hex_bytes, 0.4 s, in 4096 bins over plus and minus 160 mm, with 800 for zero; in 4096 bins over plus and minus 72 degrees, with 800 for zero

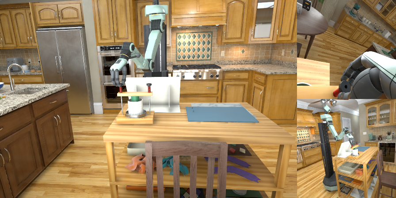R -194 238 1258, 1 100 -1, -60 0 -80, 25, tips 20 34 148, 31 78 150, 8 78 150, -13 50 70. Base. Camera 496, -1 27 96, 100 3 0

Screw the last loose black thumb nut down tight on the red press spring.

8017FA7FE7FE804BD2E9F7FC7EA80E8008008007FE81D80B7F98077F4800800800
